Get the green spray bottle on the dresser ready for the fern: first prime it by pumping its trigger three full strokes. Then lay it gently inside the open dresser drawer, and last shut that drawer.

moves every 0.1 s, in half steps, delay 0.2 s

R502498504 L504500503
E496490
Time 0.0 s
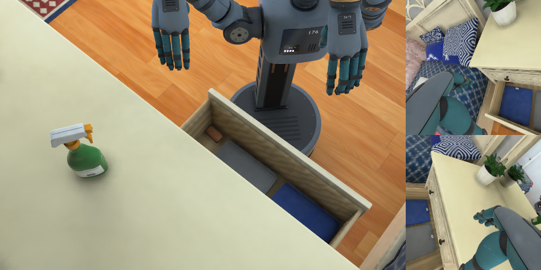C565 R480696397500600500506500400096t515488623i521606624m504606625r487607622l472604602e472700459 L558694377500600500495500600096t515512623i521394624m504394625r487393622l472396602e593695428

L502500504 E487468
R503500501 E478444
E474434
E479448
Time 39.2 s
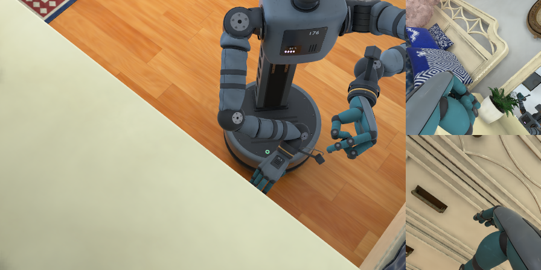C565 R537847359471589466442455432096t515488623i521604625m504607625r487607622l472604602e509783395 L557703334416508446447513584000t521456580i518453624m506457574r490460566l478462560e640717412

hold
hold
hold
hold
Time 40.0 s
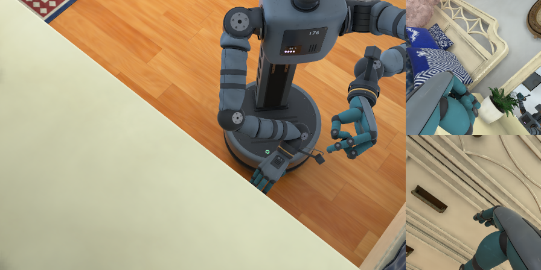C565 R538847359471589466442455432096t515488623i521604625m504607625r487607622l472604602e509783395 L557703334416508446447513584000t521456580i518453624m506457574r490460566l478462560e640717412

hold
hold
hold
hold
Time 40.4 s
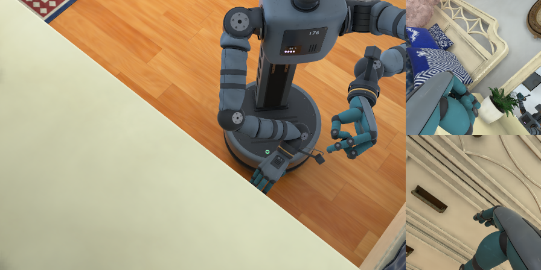C565 R538847359471589466442455432096t515488623i521604625m504607625r487607622l472604602e509783395 L557703334416508446447513584000t521456580i518453624m506457574r490460566l478462560e640717412

done
